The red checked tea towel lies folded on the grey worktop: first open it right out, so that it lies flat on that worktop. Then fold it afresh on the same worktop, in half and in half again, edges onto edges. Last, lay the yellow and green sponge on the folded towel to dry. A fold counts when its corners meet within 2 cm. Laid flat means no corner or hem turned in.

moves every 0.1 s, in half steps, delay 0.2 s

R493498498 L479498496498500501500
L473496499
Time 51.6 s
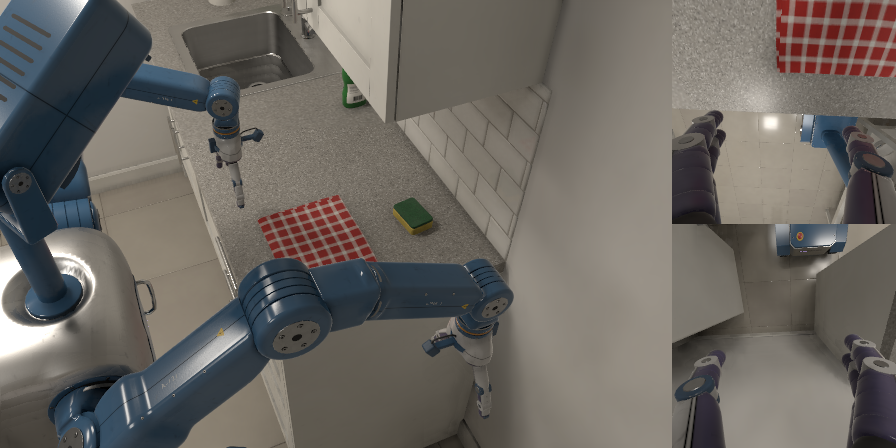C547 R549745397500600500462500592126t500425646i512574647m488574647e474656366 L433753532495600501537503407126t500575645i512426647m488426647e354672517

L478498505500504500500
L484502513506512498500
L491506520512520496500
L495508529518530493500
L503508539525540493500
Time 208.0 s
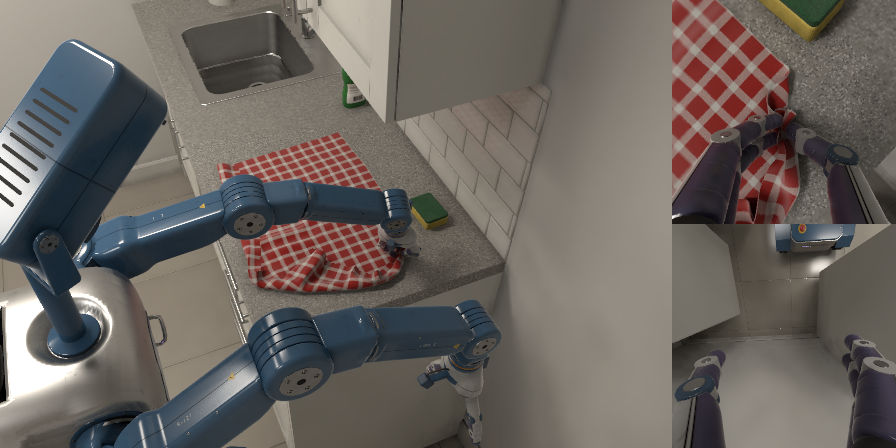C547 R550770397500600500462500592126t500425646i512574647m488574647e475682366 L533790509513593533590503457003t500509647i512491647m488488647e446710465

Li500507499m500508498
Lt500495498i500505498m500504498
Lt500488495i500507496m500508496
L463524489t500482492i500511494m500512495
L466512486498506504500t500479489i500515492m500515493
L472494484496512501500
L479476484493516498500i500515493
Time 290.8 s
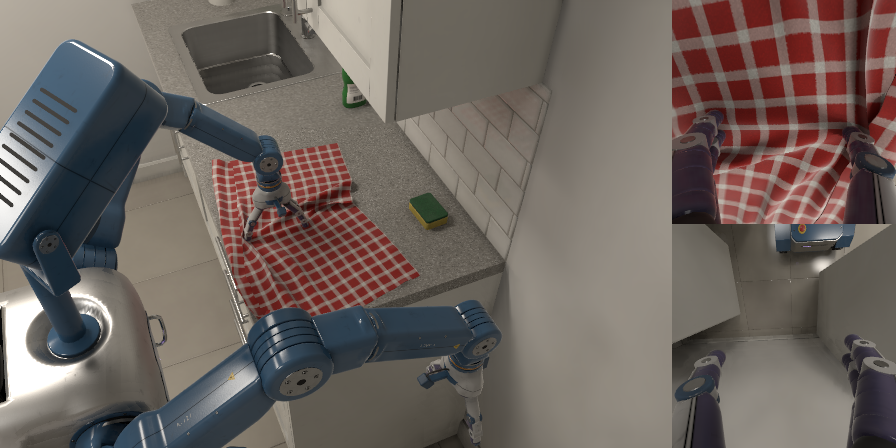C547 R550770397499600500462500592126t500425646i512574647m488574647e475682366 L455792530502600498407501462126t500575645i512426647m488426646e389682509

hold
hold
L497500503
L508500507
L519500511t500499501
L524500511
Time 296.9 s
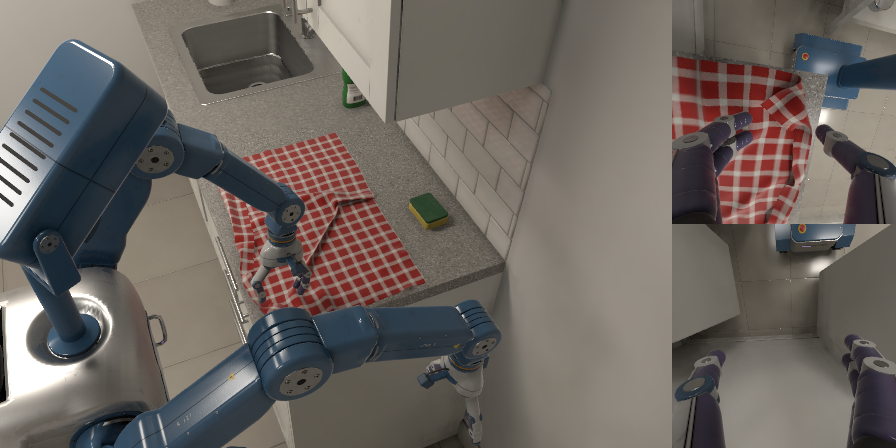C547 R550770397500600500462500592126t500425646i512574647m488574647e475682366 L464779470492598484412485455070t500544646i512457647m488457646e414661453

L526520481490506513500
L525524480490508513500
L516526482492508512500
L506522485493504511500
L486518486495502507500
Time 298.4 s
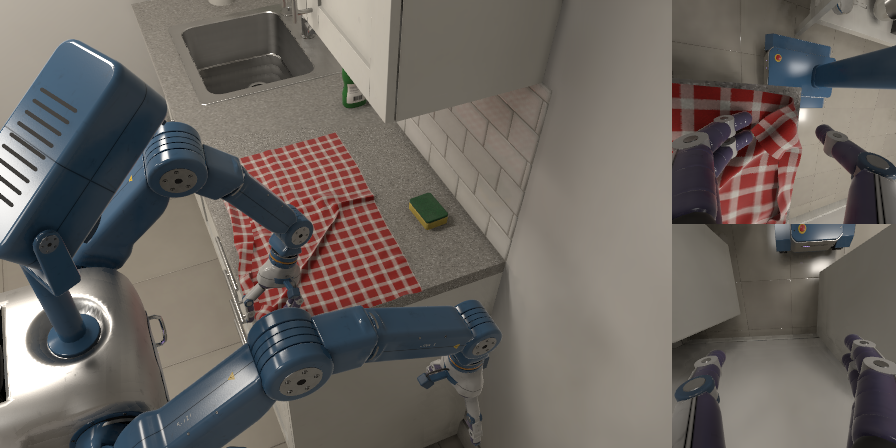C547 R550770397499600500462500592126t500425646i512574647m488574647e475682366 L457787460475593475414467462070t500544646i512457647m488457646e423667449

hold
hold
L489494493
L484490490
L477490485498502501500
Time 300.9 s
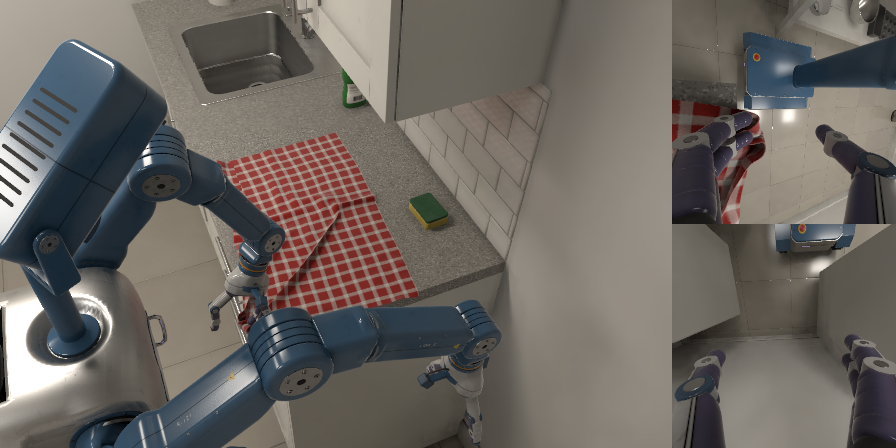C547 R550770397499600500462500592126t500425646i512574647m488574647e475682366 L437786452467589470417457465070t500544646i512457647m488457646e419664442

L480508491
L488504494
L493500495
hold
hold
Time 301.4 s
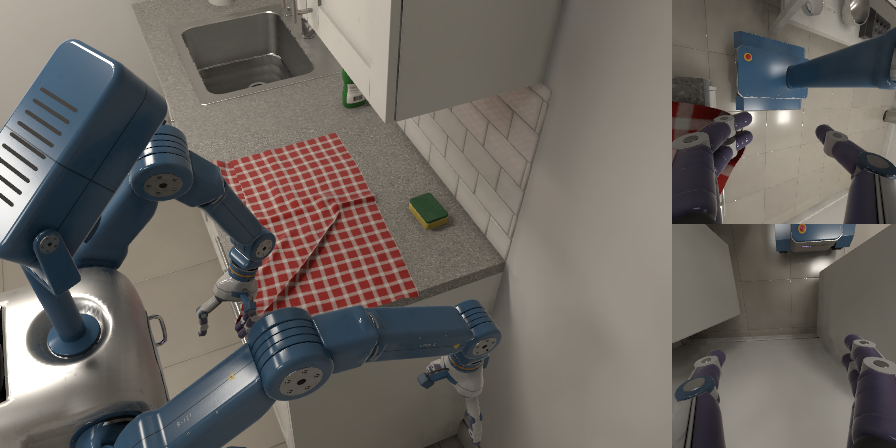C547 R550770397499600500462500592126t500425646i512574647m488574647e475682366 L432788451465588468418455466070t500544645i512457647m488457646e419664443

L487504493498502501500
L476508489498502504500
L468506490497500505500
L465496495498500504500
L466478502
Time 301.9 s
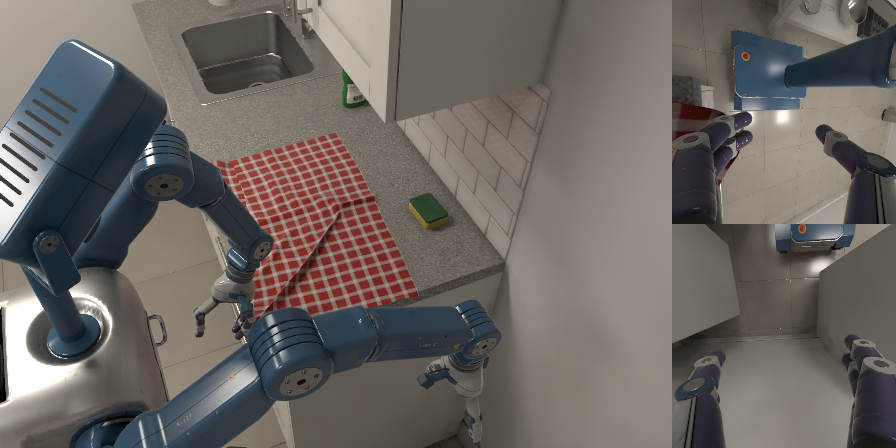C547 R550770397500600500462500592126t500425646i512574647m488574647e475682366 L429789450464587467418453467070t500544646i512457647m488457646e420665444

L472460510503502500500
L485456517506502501500
L496460521507502502500
L511464527508502501500
L521466532510502500500
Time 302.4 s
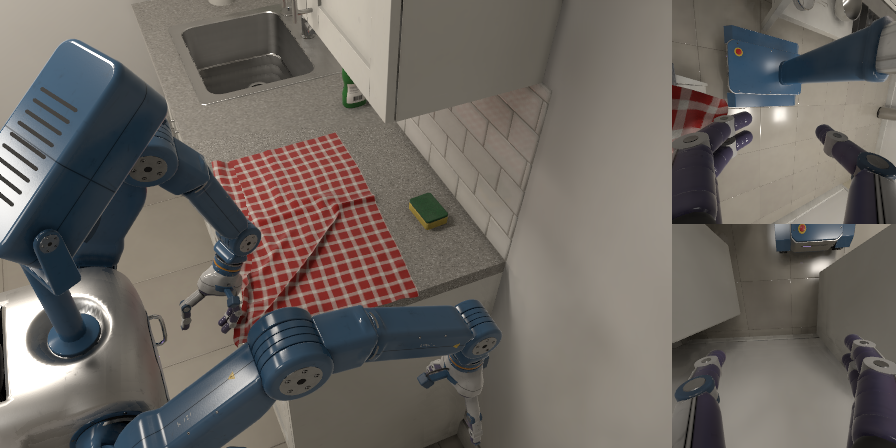C547 R549770397500600500462500592126t500425646i512574647m488574647e475682366 L424782453462587469419453466070t500544645i512457647m488457646e410658449

L527470537510502497500
L529476536510502497500
L530484537509502495500
L529492536509500495500
L529498536506500495500
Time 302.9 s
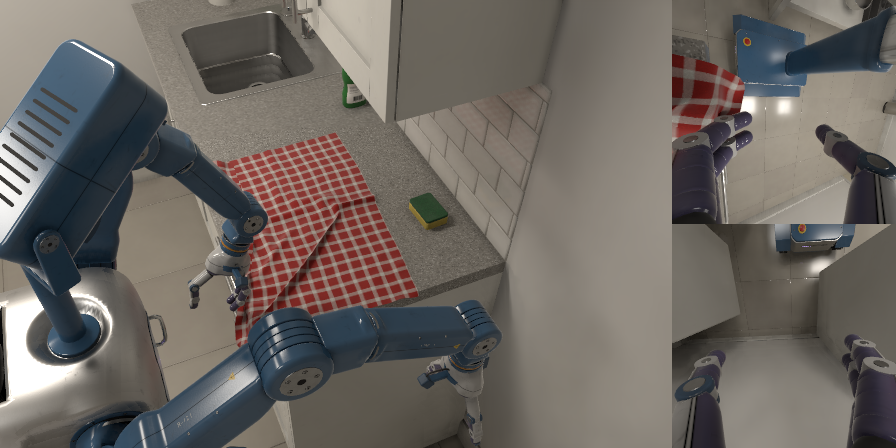C547 R550770397500600500462500592126t500425646i512574647m488574647e475682366 L430775462464590477417457464070t500544645i512457647m488457646e404656454

L530500535506502495500
L532500533508502494500
L531500532508500494500
L527500527505500493500
L519502521503500495500
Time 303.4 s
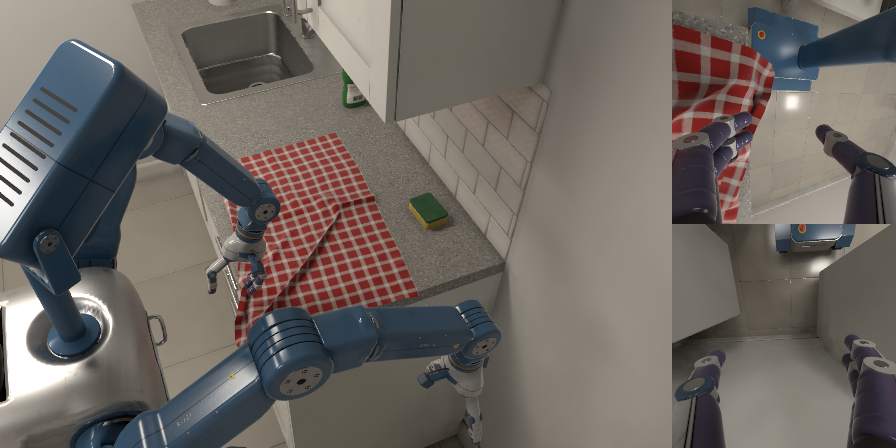C547 R550770397500600500462500592126t500425646i512574647m488574647e475682366 L439775472468593482415463462070t500544645i512457647m488457646e405657462

L509502511
hold
hold
hold
hold
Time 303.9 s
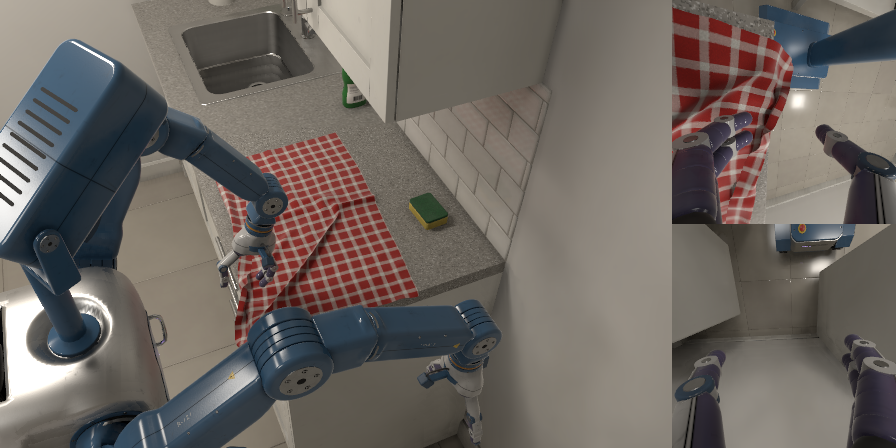C547 R550770397500600500462500592126t500425646i512574647m488574647e475682366 L443776475470594484414466461070t500544645i512457647m488457646e406658464

hold
L496498501
L496498501
hold
hold
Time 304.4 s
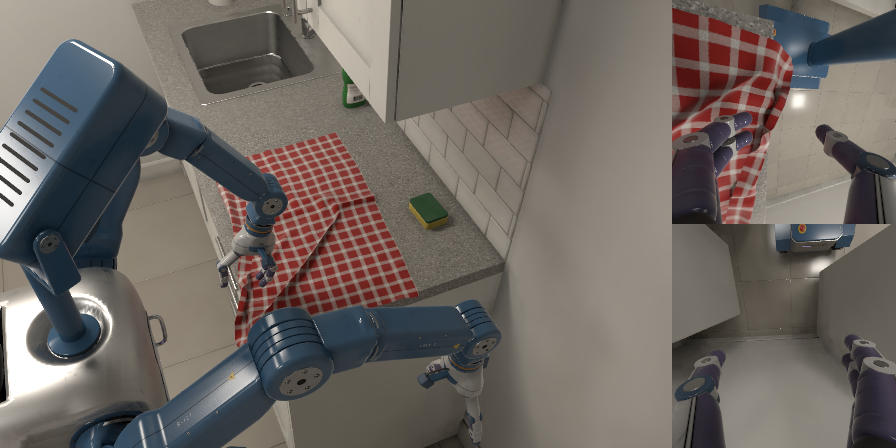C547 R550770397499600500462500592126t500425646i512574647m488574647e475682366 L443776476470594484414466461070t500544645i512457647m488457646e405658464

L499496518502504499500t500498500i500501500m500502500
L501494543502506496500t500492500i500506500m500506500
L501494568502512493500t500497500i500502500m500502500
L499494588502514493500t500491499i500507499m500507500
L498494597504516492500t500497500i500502500m500503500
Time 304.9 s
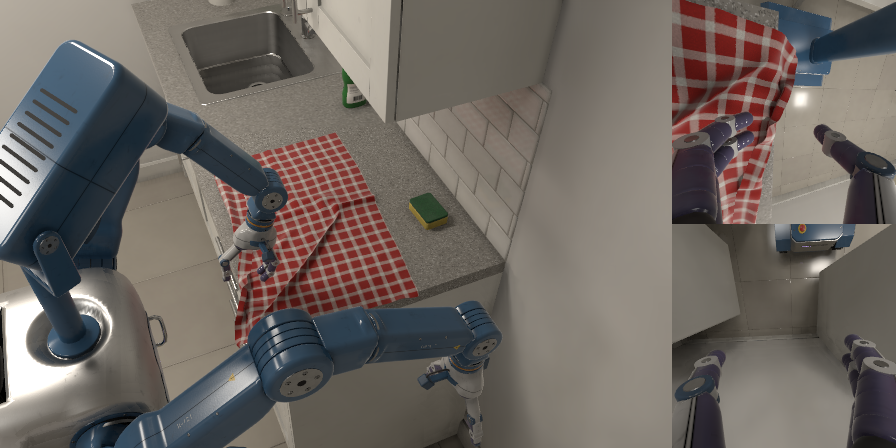C547 R550770397499600500462500592126t500425646i512574647m488574647e475682366 L444775483472595485412469465062t500539646i512460647m488460646e402660473

L496492601502518490500t500501500i500501500m500501500
L492494599502520490500t500503500
L487494598502520490500
L481496598504522489500t500501500
L478496597503522487500
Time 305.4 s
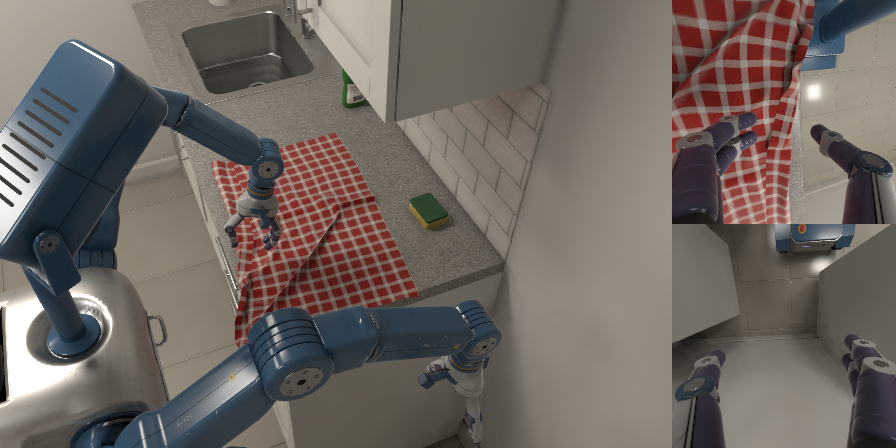C547 R550770397499600500462500592126t500425646i512574647m488574647e475682366 L444774508479597489405477480060t500539645i512462647m488462646e389668495

L477496598501524489500
L474498598500526487500
L471498598500528487500
L470498596500528487500
L469498595499528486500
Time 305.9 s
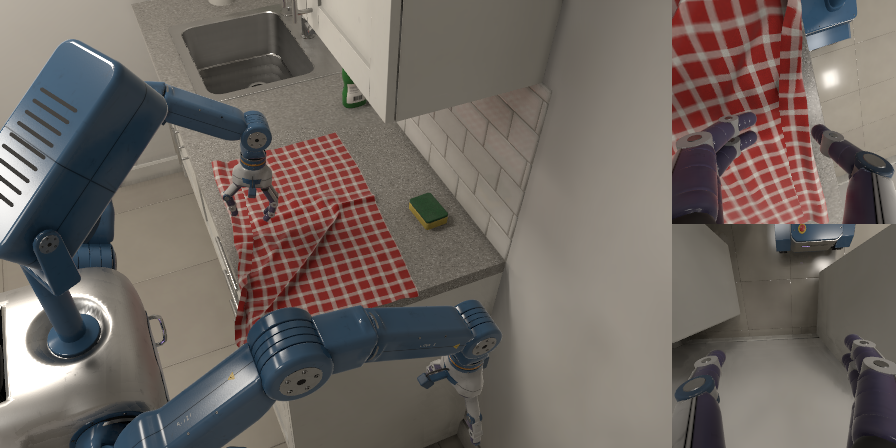C547 R550770397499600500462500592126t500425646i512574647m488574647e475682366 L441774532489599492401489501060t500539645i512462647m488462646e374681510

L464500593500528484500
L459500590502528483500
L455500590502530483500
L448500586502530483500
L441500586503530482500
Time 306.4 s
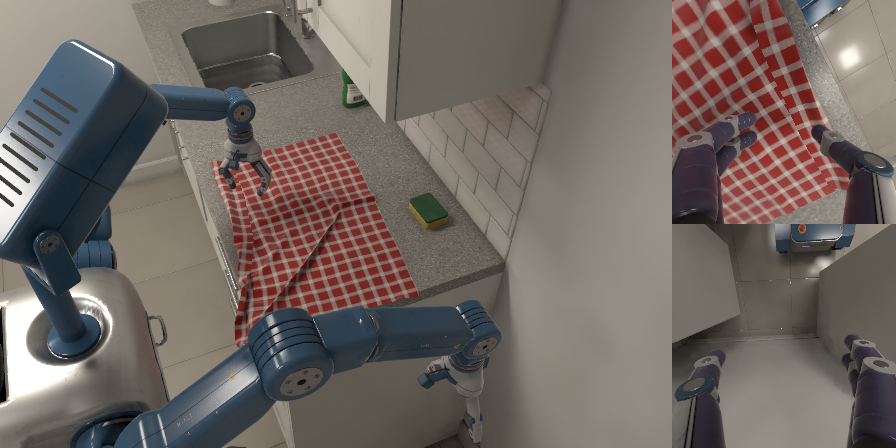C547 R550770397499600500462500592126t500425646i512574647m488574647e475682366 L435775556502600492404504526060t500539645i512462647m488462646e364694517

L436498583505528481500
L432498581506528479500
L428502576506528479500
L430506569508528481500
L433512564508526481500
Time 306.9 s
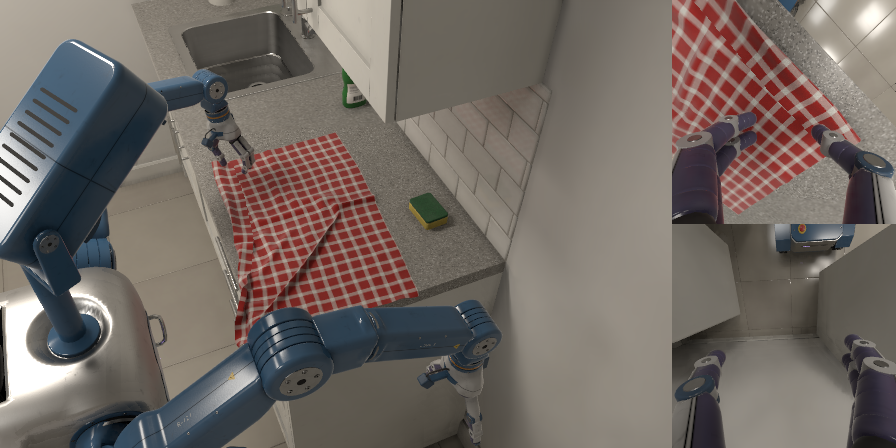C547 R550770397499600500462500592126t500425646i512574647m488574647e475682366 L423777579518598492416519550060t500539645i512462647m488462646e356706521

L443516554507522484500
L455524539506518488500
L471528521504512492500
L481520505503506495500
hold
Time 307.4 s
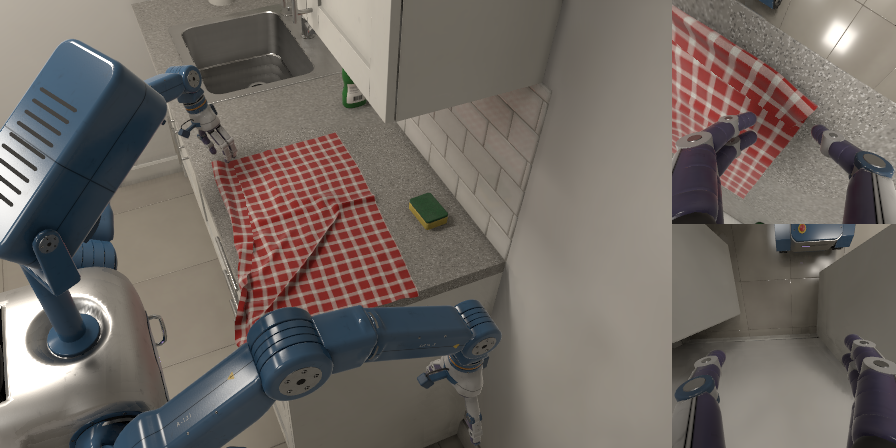C547 R550770397500600500462500592126t500425646i512574647m488574647e475682366 L413783594529595491430528565060t500539645i512462647m488462646e363711523

hold
hold
hold
hold
L490496485
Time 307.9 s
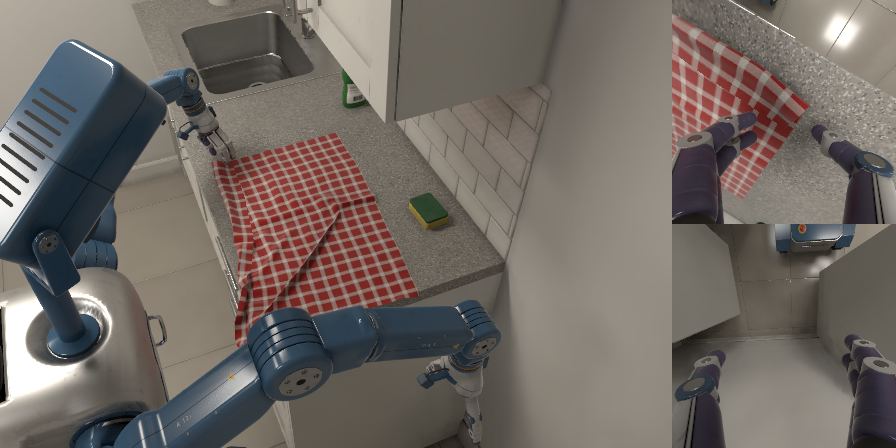C547 R550770397500600500462500592126t500425646i512574647m488574647e475682366 L413784595530595492431528566060t500539645i512462647m488462646e363712524

hold
hold
L490492485
hold
L490494485
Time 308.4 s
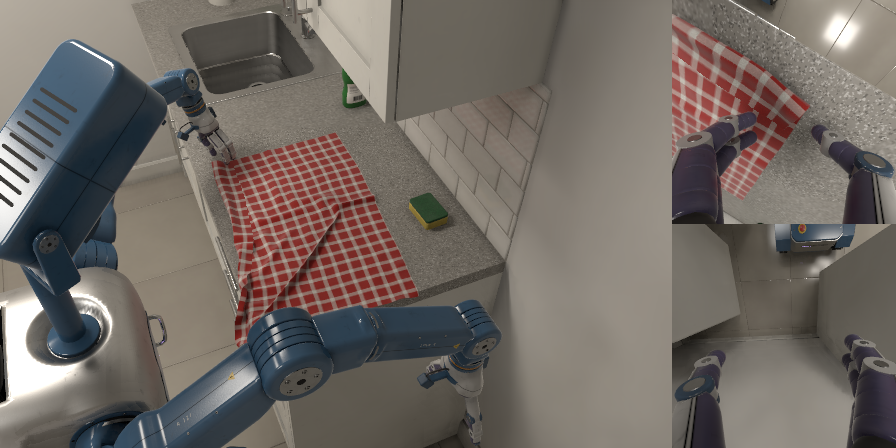C547 R550770397500600500462500592126t500425646i512574647m488574647e475682366 L413785595530595492431528566060t500539645i512462647m488462646e363712523

L491500482
L491508479
L490512478
L490512478
L491504473
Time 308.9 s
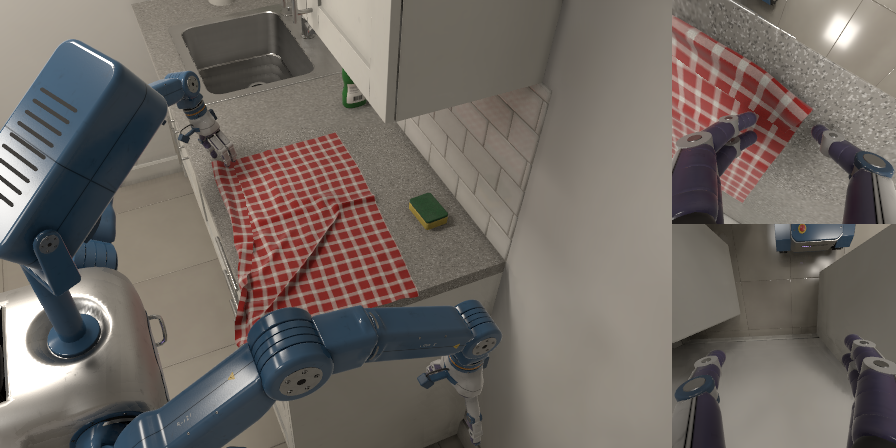C547 R550770397500600500462500592126t500425646i512574647m488574647e475682366 L413787593530595492431528566060t500539645i512462647m488462646e361712523

L495496468
L495492465
L495492465
L495492465498500501500
L495492465
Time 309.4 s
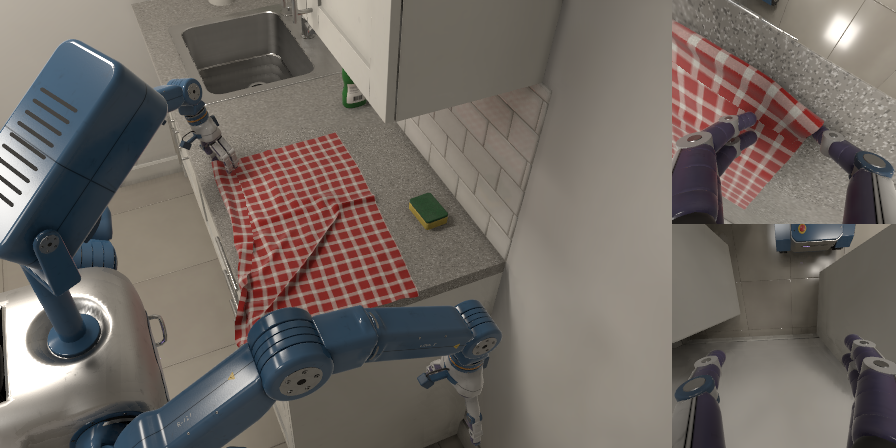C547 R550770397499600500462500592126t500425646i512574647m488574647e475682366 L415789589530595492430527566060t500539645i512462647m488462646e355714523

L492492471
hold
hold
hold
hold
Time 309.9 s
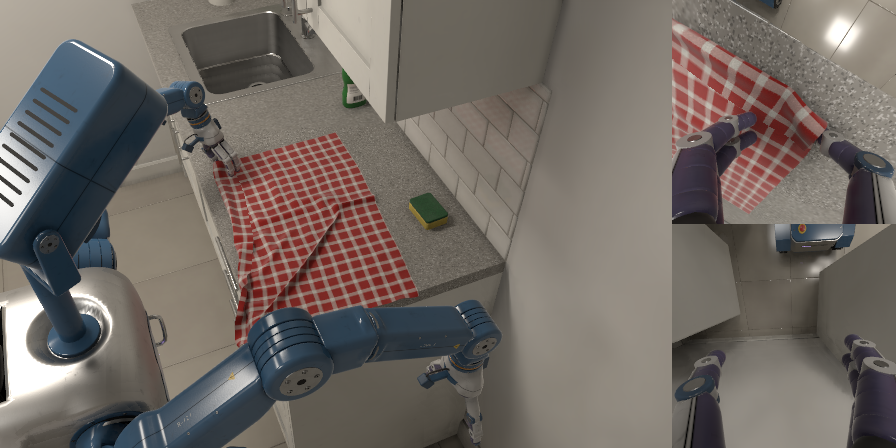C547 R550770397500600500462500592126t500425646i512574647m488574647e475682366 L416789587530595492430528566060t500539645i512462647m488462646e353715523

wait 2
L483492485t500495500i500505500m500505500
L483492488
L481492489t500495500i500505500
L483492488t500495500i500505500m500505500
L483494488t500495500i500505500m500505500
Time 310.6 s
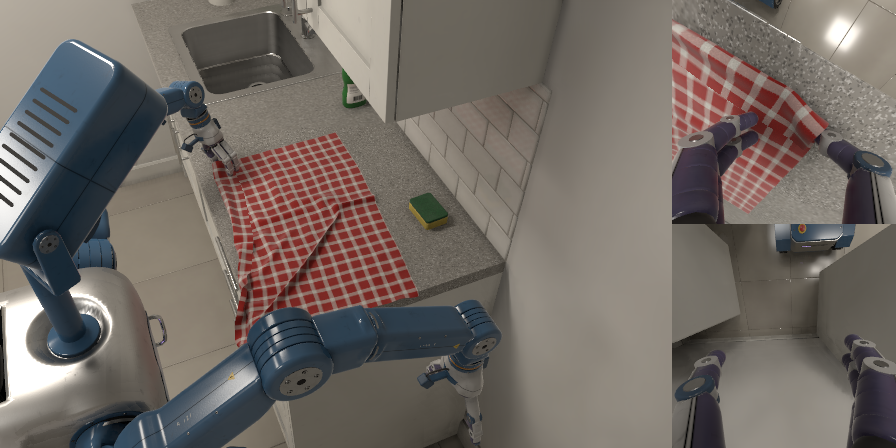C547 R550770397500600500462500592126t500425646i512574647m488574647e475682366 L416789587530595492430528566053t500535645i512466647m488466646e354715523

L482494491t500495500i500505500m500505500
L482492491t500495500i500505500m500505500
L484492490t500495500i500505500m500505500
L484492487t500495500i500505500m500505500
Lt500495500i500505500m500505500
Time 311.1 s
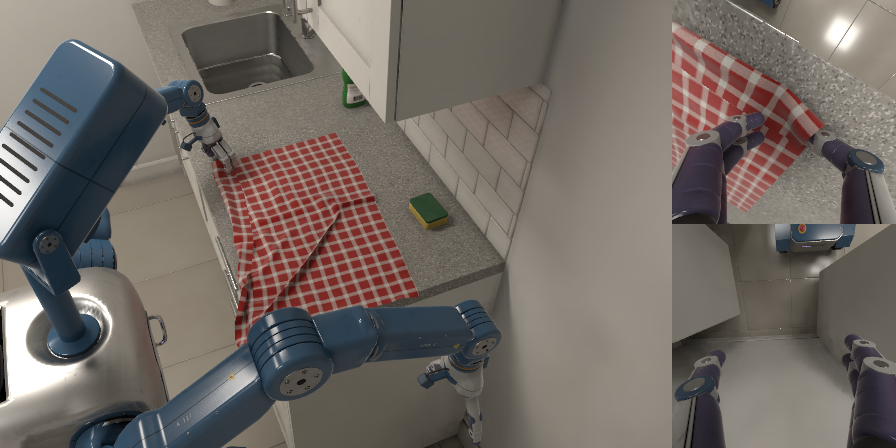C547 R550770397500600500462500592126t500425646i512574647m488574647e475682366 L415789589530595491430528566040t500529645i512472647m488472646e355714523

Lt500495500i500505500m500505500
Lt500495500i500505500m500505500
Lt500495500i500505500m500505500
Lt500495500i500505500m500505500
Lt500495500i500505500m500505500
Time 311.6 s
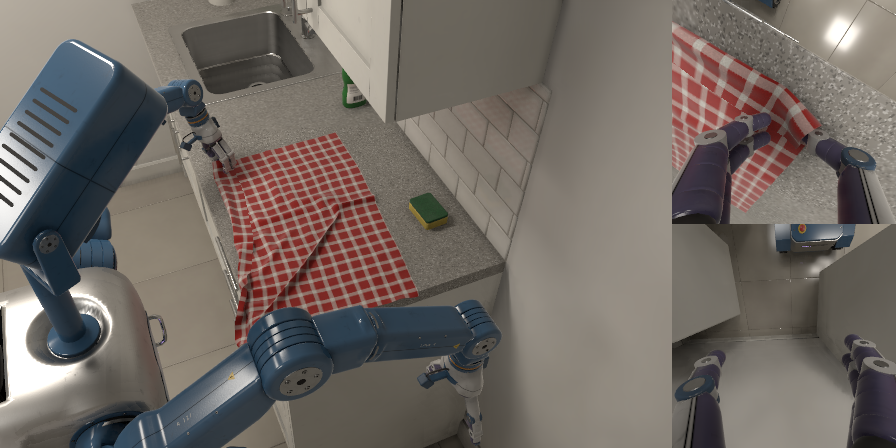C547 R550770397500600500462500592126t500425646i512574647m488574647e475682366 L415789589530595492430528566025t500521645i512479647m488479646e355714523

Lt500495500i500505500m500505500
Lt500495500i500505500m500505500
Lt500495500i500505500m500505500
Lt500495500i500505500m500505500
Lt500495500i500505500m500505500
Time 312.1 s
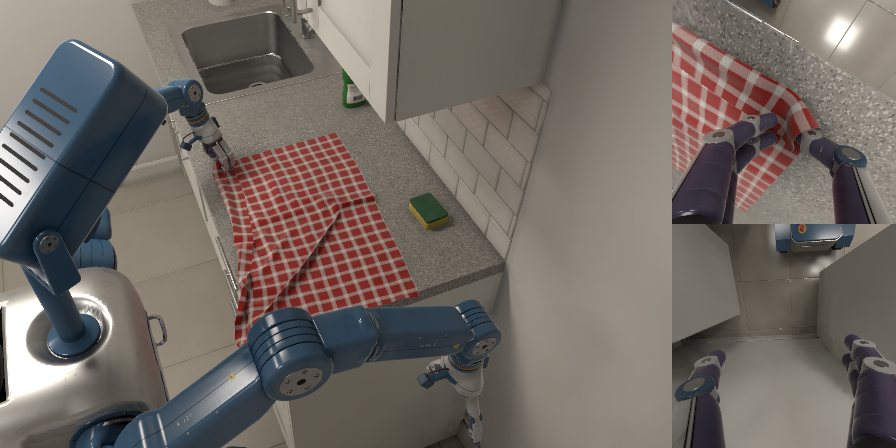C547 R550770397500600500462500592126t500425646i512574647m488574647e475682366 L415789589530595492430528566011t500514645i512486647m488486647e355714523

Lt500495500i500505500m500505500
Lt500495500i500506500m500505500
Lt500495500i500506500m500505500
Lt500495500i500506500m500505500
Lt500494499i500507499m500506499
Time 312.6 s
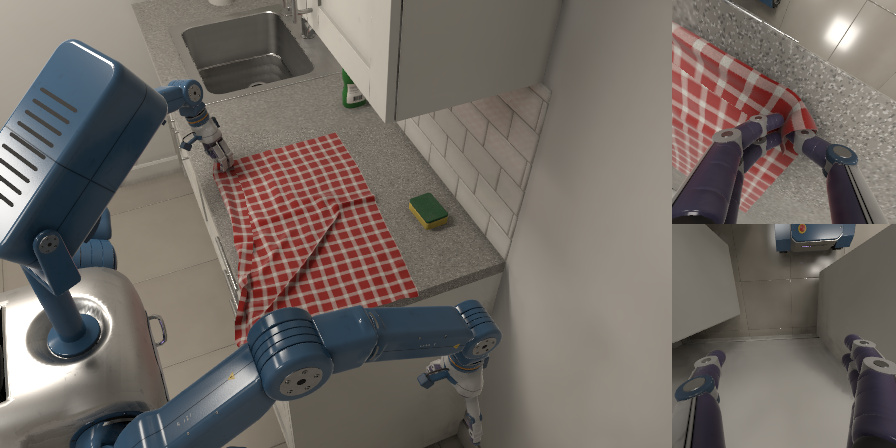C547 R550770397500600500462500592126t500425646i512574647m488574647e475682366 L415789589530595492430528566000t500508646i512492647m488492647e355714523

Lt500498499m500507499
Lt500491496i500508496m500507497
Lt500485493i500513494m500511495
Lt500479489i500516491m500515492
Lm500514493
hold
Li500516492
hold
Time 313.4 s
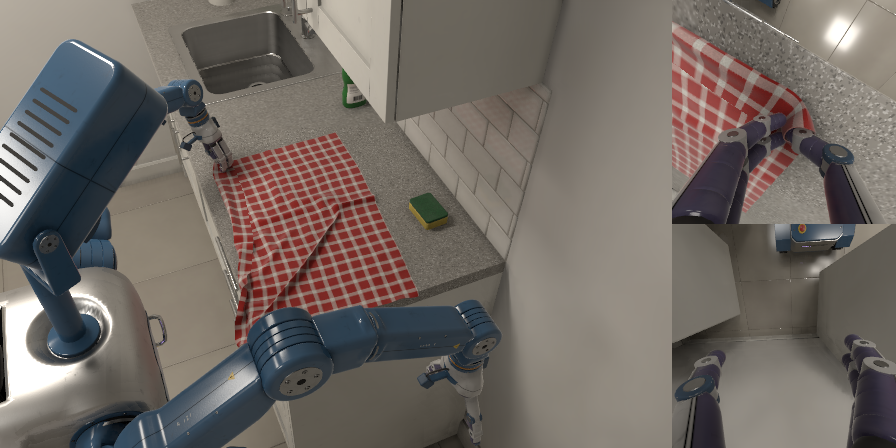C547 R550770397500600500462500592126t500425646i512574647m488574647e475682366 L415789589530595492430528566000t500507646i512495648m488496647e355714523

L486490486503502500500
L486484486504506502500
L483478485507514505500
L482470487509522508500
L482468487512526508500
L483468488512528508500
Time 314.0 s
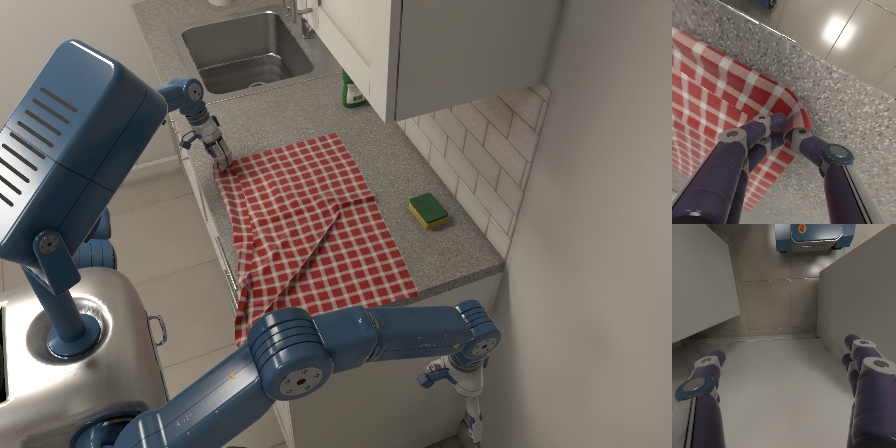C547 R550770397500600500462500592126t500425646i512574647m488574647e475682366 L414787589527596493435524572000t500506646i512495648m488496647e355713523

L480472488510528510500
L478474489510528510500
L480476488509528508500
L478478489508530509500
L477480488508530509500
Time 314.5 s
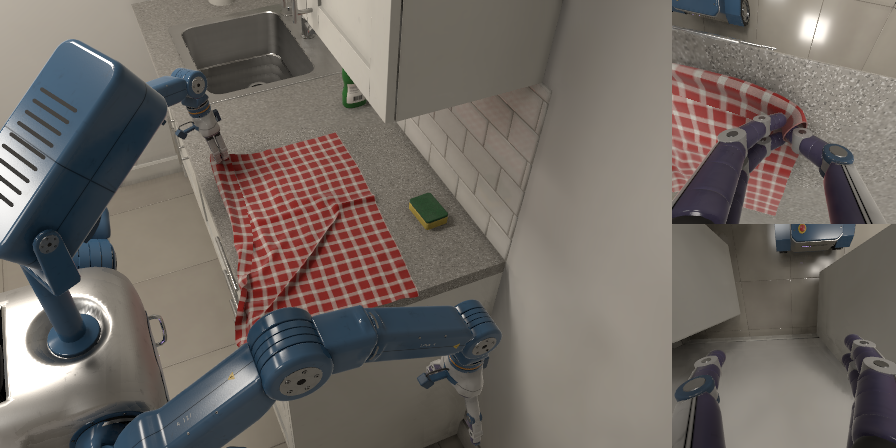C547 R550770397499600500462500592126t500425646i512574647m488574647e475682366 L413781590518598497454511588000t500506646i512495648m488496647e356710522

L477480488506530508500
L476480489506530508500
L474482490506530508500
L474486490505530509500
L474488490505528509500
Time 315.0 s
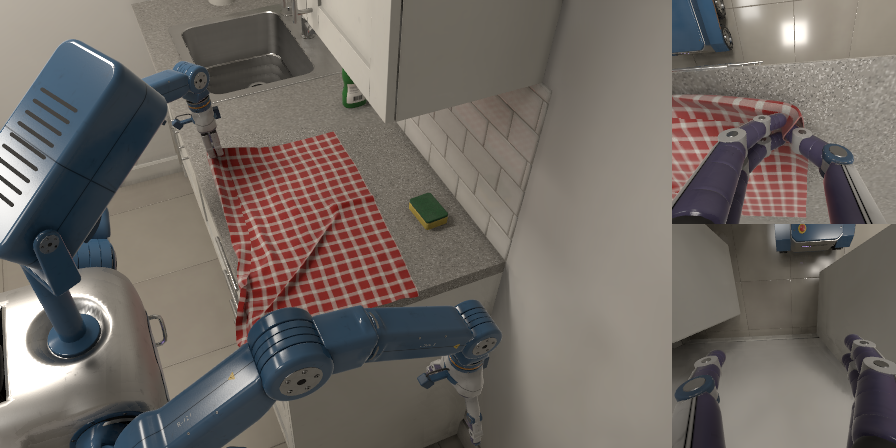C547 R550770397500600500462500592126t500425646i512574647m488574647e475682366 L410777590510599499479503598000t500506646i512495648m488496647e357707522

L475488492506528511500
L475490492504530512500
L472490491502530512500
L471492493502530512500
L471494495503528510500
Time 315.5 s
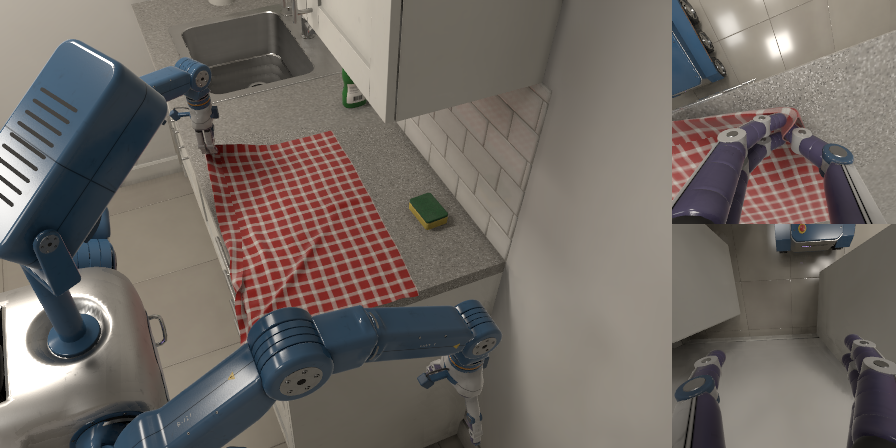C547 R550770397500600500462500592126t500425646i512574647m488574647e475682366 L407776591501600502505498600000t500506646i512495648m488496647e358706521

L469494497502528512500
L471492495502526512500
L475492494500522510500
L478494492501516507500
hold
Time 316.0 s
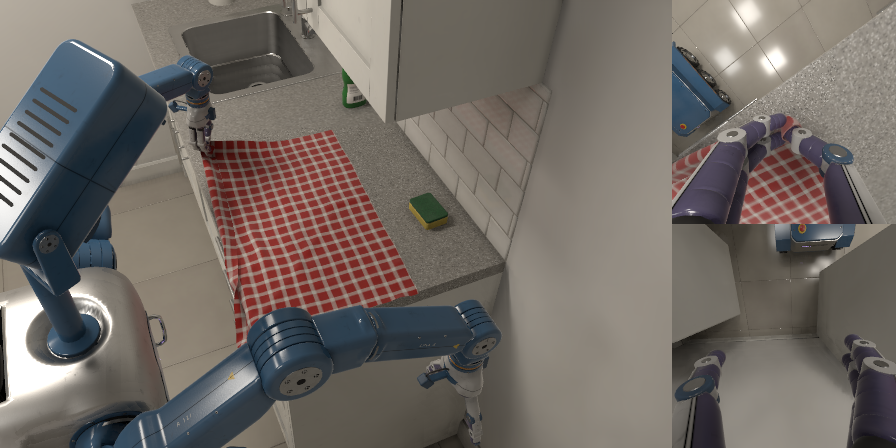C547 R550770397500600500462500592126t500425646i512574647m488574647e475682366 L403775593492600504530499595000t500506646i512495648m488496647e360705521

hold
hold
hold
hold
hold
